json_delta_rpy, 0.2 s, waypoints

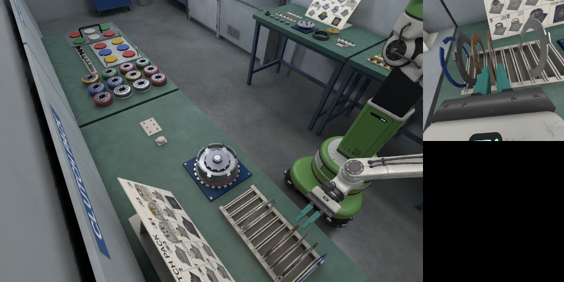R 866 151 989, 87 0 -50, 0 -100 0, 18. Base. Camera 1280 207 1721, -38 -54 -75, -82 58 1

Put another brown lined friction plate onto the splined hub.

{"arm": {"position": {"x": 5.2, "y": 0.6, "z": -2.4}, "rotation": {"roll": 0.1, "pitch": 0.1, "yaw": 0.1}}}
